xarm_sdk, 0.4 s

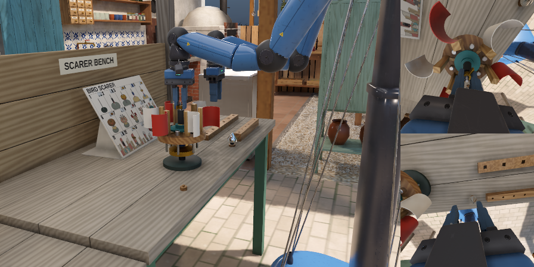R 477 -150 204, 0 0 -100, -14 -99 0, 44. L 563 80 217, 0 0 -100, -100 -6 0, 17. Base. Camera 241 1270 464, 20 -94 -27, -98 -20 -2
right.set_servo_cartesian([477.4, -150.1, 204.3, 179.8, 0.0, -8.1])
right.set_gripper_position(395)
left.set_servo_cartesian([562.7, 79.8, 216.9, 180.0, 0.0, -86.4])
left.set_gripper_position(150)
base.move(0.0, 0.0, 0.0)

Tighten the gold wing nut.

right.set_servo_cartesian([477.8, -150.2, 204.1, 179.8, 0.1, -8.1])
left.set_servo_cartesian([562.9, 79.8, 215.6, 180.0, 0.0, -126.1])
left.set_gripper_position(71)
base.move(-0.1, -0.1, 0.0)
